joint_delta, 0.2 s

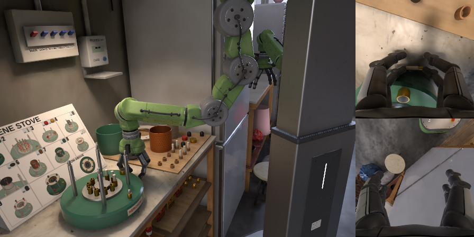R joints 14 -19 81 56 105 165 0, 465 -295 226, 0 0 -100, 0 100 0, 126, tips 18 -74 147, 18 74 147, -18 74 147, -18 -74 147. L joints 68 -11 31 80 136 124 123, 219 538 24, 0 -1 -100, -58 -81 1, 34, tips 18 25 147, 18 -25 146, -18 -27 147, -18 27 147. Torso joints 765. Base. Camera -660 726 542, 87 -37 -33, -41 -91 -4

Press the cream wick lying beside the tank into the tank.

L495494508506492512498501t500500500i500500500m500511498r500489497 B500500500
